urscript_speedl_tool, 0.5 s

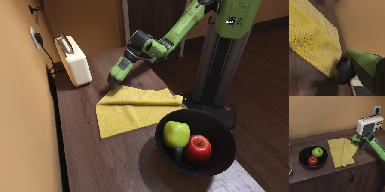R -136 468 600, -41 89 21, -48 -2 -88, 17, tips 14 25 125, 15 69 125, 7 44 74, -10 41 66. Camera 484, -1 66 75, 100 2 0

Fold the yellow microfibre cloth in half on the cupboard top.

speedl(in_tool([-0.001, 0.014, 0.000, 0.00, 0.00, 0.00]), a=5)
rq_move(250)
set_thumb([0.001, 0.017, 0.000])
set_index([0.003, -0.015, 0.002])
set_middle([0.000, 0.000, 0.000])
set_ring([0.000, 0.000, 0.000])
